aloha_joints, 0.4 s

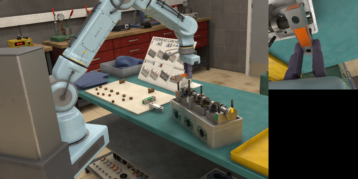R joints 41 36 1 89 -18 64 -9, 485 -362 194, 0 0 -100, 74 67 0, 18. Torso joints 504. Base. Camera -688 -627 535, 87 39 -32, 38 -92 -9
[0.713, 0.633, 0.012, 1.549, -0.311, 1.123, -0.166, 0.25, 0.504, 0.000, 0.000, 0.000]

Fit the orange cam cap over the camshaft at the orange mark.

[0.708, 0.640, 0.009, 1.558, -0.313, 1.101, -0.159, 0.00, 0.504, 0.000, 0.000, 0.000]
